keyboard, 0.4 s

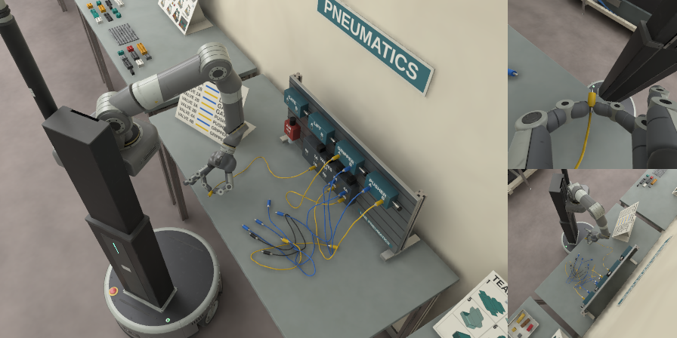R -209 1458 1115, -39 69 -61, -90 -14 41, 6, tips 0 -17 158, 30 105 172, 0 12 161, -30 99 175. Base. Camera 1515, -2 76 64, 100 2 0

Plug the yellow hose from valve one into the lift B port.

> d8 r8 s1 k1 q4 j1 x6 index 0 1 -1 ring 0 -2 1
